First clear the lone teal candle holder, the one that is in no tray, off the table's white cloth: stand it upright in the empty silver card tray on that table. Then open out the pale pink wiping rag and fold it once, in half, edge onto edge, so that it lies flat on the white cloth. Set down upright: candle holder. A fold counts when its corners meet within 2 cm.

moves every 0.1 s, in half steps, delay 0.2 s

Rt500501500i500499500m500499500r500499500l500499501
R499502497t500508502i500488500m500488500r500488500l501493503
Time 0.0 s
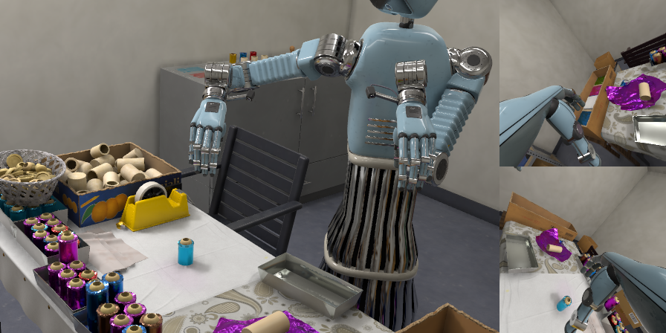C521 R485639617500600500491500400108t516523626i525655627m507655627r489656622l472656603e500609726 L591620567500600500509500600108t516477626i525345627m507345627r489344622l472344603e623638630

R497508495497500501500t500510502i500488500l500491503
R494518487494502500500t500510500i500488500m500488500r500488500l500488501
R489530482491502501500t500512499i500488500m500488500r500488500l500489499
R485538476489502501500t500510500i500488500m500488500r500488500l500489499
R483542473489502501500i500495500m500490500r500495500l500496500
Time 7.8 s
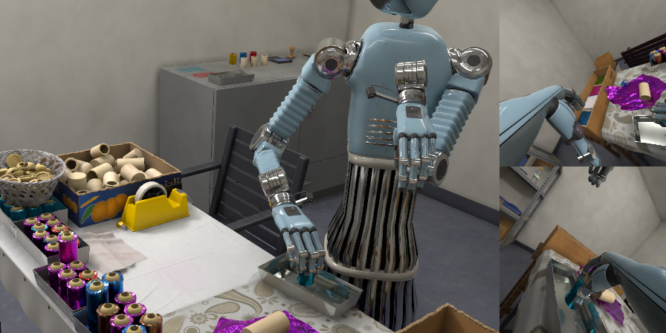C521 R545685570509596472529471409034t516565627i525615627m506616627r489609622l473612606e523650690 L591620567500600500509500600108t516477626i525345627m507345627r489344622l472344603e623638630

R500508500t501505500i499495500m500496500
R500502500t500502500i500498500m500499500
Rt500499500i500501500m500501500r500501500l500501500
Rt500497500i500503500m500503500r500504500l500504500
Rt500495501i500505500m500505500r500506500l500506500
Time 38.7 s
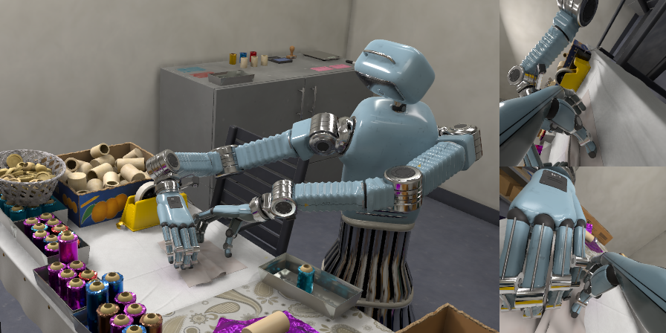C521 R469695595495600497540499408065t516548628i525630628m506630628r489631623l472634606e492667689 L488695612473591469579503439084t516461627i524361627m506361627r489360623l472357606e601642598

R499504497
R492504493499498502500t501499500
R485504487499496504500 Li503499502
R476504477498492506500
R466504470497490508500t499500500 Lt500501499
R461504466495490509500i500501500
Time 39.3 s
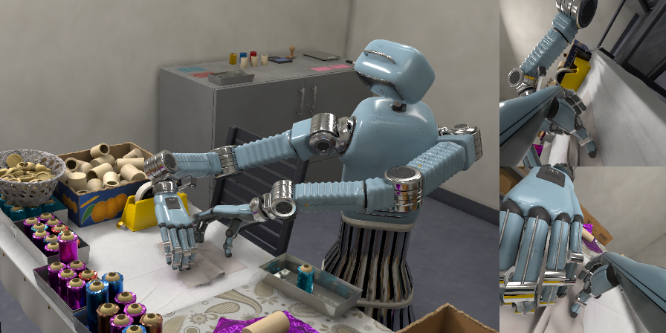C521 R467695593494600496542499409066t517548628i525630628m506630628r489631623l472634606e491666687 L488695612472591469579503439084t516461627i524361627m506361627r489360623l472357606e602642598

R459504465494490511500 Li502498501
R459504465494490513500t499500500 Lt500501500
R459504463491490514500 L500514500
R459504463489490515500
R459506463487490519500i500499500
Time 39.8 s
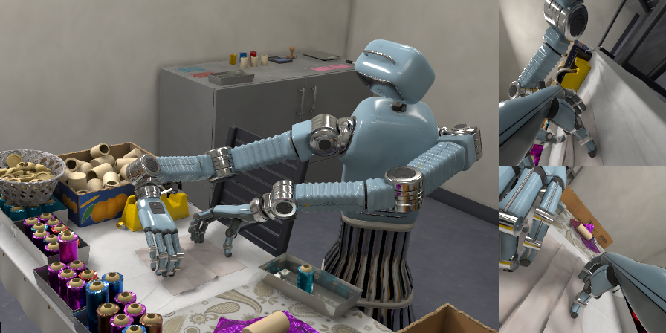C521 R457695584486598490551498414066t516548628i525631627m506630628r489631623l472634606e488664674 L488695611472591470579504439084t516461627i525361628m506361627r489360623l472357606e602642598

R459506465487490519500
R464506469488492517500
R472506476490496511500 Li502498500
R482504485495498509500
R490504492498498506500i501500500
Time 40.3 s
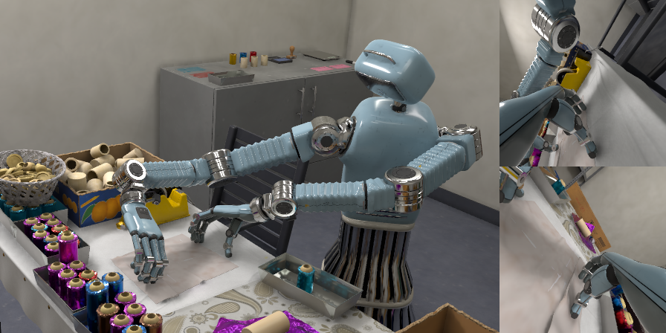C521 R447695574474594477559496419066t516547628i525630627m506630628r489631623l472634606e487661661 L488695611472591470579504439085t516462627i525361628m506361627r489360623l472357606e602642598

hold
hold
hold
R497492501 L499498502e493480502
R497480501t501500500 L499484502e492464499
R498470499i499500501 L499472502e494462500
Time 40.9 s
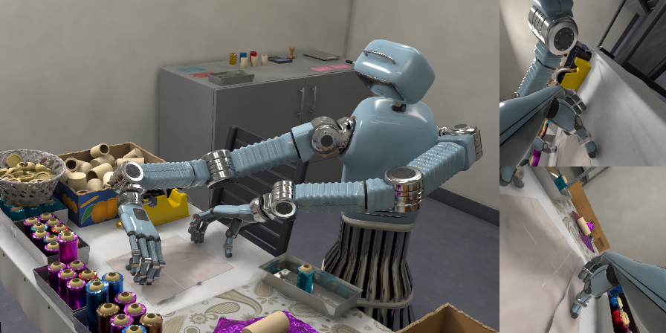C521 R445695573472593475560496420066t516548628i525630627m506630628r489631623l472634606e487661659 L488695611472591470579504439085t516462627i525361627m506361627r489360623l472357606e602642598

R502468501 L502466501i499501500
R502480501 L502478501i498502500e501492498
L502492501e503514499
R502500501500502500500t500506500i500495500m500494500r500494500l500494500 Lt500494501i499506500m500506500r500506500l500507500e502520501
R504498506501506498500t500502500i500500499m500500499l500495500 L503498499502496501500t500488501i500512500m500512500r500512500l500513500
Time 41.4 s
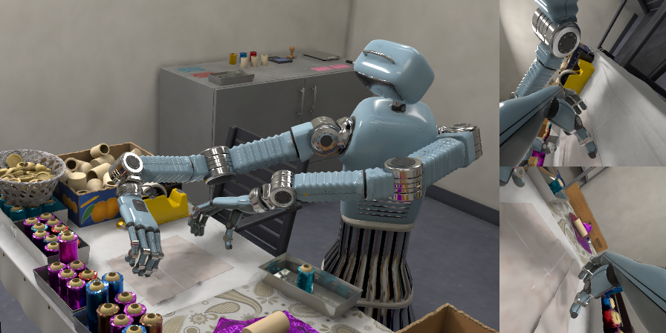C521 R444689573471592475560497420066t517548628i525631628m506630628r489631623l472634606e486658659 L488690612474591468579501439085t516462627i526360627m506361627r489360623l472357606e601636597

R504496514499510496500t500506501i500497500m500498500r500495500l500495500 L502496494504490499500t500489500i500512500m500512500r500512500l500512500
R507494523499518496500t500505500i500496500m500495500r500496500l500495500 L502494486506482500500t500490500i500512500m500512500r500512500l500512500e505464491
R510494533500526494500m500495500r500495500l500495500 L504494480508472501500t500489499i500505500m500505500r500505500l500505500
R512492540499532489500i500495500m500495500l500496500e510518579 L505492478511468499500t500495500i500505500m500505500r500505500l500505500e507458492
R513492542499532489500t499503499i500495500m500496500 L505490478513466500500t500496500i500504500m500504500r500503500e506474494
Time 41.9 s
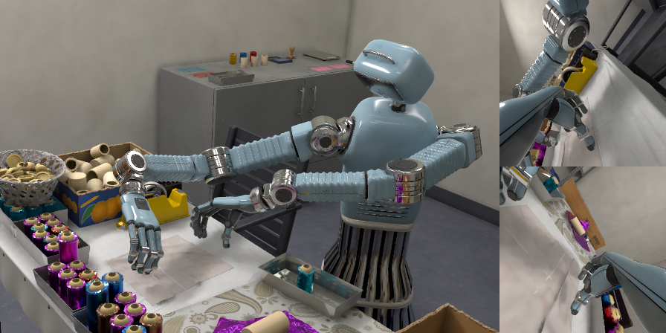C521 R445689576472593477553496415056t517554628i525626628m506626627r489624623l472626606e486661666 L488689610477592469584502445058t516449628i525375627m506375627r489374623l473372606e602635596

R513494542499532489500t499501500i500499500m500499500 L503490478513466500500t500497500m500503500e506480496
R512492540499534489500t500510500i500494500m500496500 L504490476513466500500t500498500e506488496
R512492540499534489500t500501500i501500500m501500500 L504490476513464500500t500496500i500503500m500501500e505490497
R511492542499534489500t500505500i500496500m500498500 L506492477513464500500t500500499i500501500e503492499
R511492542500534487500t500497500i500501500m500501500 L504492476513464500500t500501500i500499500e503500499
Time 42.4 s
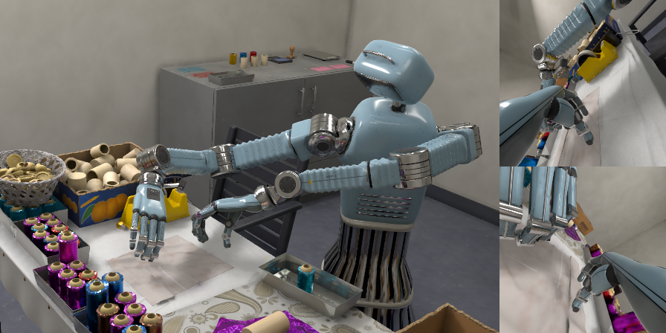C521 R448687587475596486523492403044t516559628i525620628m506620627r489621623l472623606e490665686 L490687604487596474596507475044t516441628i525381627m506380627r489379623l473377606e604627595

R512494540500532487500m499500500 L504490476513464500500e503506499
R512494540501532490500 L504492476512466502500i500499500e497498501
R511492542501534490500 L506492477512466502500m500499500e495498503
R511492542499534489500m501500500 L506494477513466500500e494502504
R510494541499532489500 L505498478513466500500
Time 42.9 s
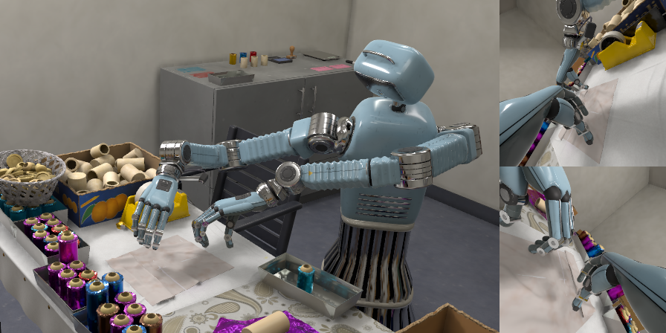C521 R452685599481598493491491401043t516559628i525619628m506619627r489621623l472623606e496666701 L491685597494598483599508509044t516441628i525381627m506381627r489379623l473377606e604626594

R510498541501532490500 L504502476511466499500e491518508
R511502542501532490500 L504506476511466499500e491530508
R511502542499532489500 L506506477511468499500e491536508
R510504541499532489500 L505504478510470501500e491534510
R510504539501532490500 L505504485508478501500e493526508
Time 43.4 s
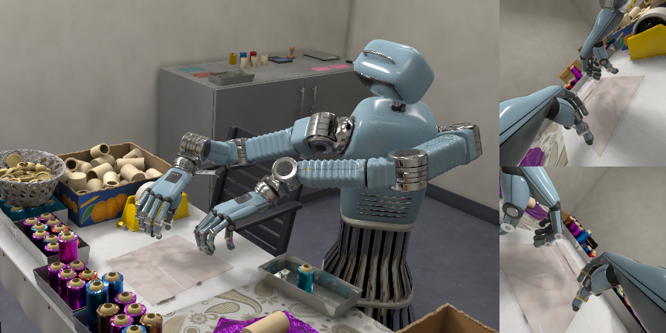C521 R455684610489599497459493409044t516559628i525619628m507619627r489621623l472623606e502667711 L492685591498600493591504541045t516441628i525381627m506380627r489379623l473377606e602630596

R511506537501530490500 L503504492504486499500e493518508
R508506528501522492500 L502500494
R504502518501514496500 L501500498500498500500
hold
hold
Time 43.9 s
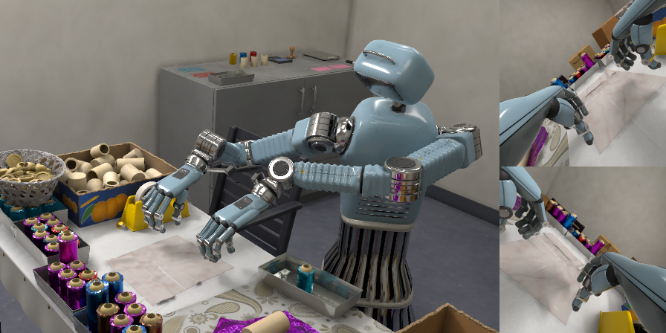C521 R457686621498600498435497424044t516559628i525619628m507619627r489621623l472623606e508671715 L493686588499600500582501557045t516441628i525381627m506380627r489379623l473377606e600636598

R502500501501500498500
R502500501
R500502500 L502500501
R499512502 L504510501500498500500
R501524504500502500500 L503524503
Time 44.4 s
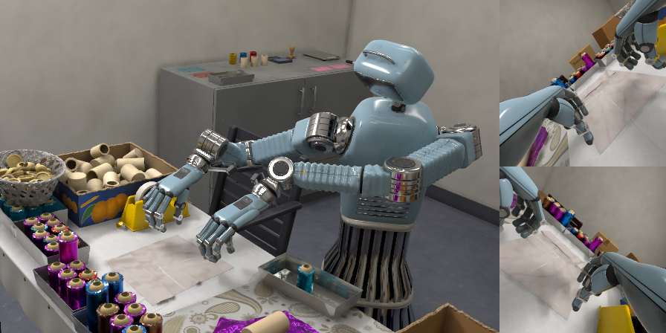C521 R458686622499600499433498426044t516559628i525619628m507619627r489621623l472623606e508671715 L493686588499600500582501557045t516441628i525381627m506380627r489379623l473377606e600636598

R501534504 L503536503500498500500e499512504
R501538504 L504540501e499512504
R501532503 L502532501e499512504
R502520501 L500522500
R502512501500502500500 L500510500
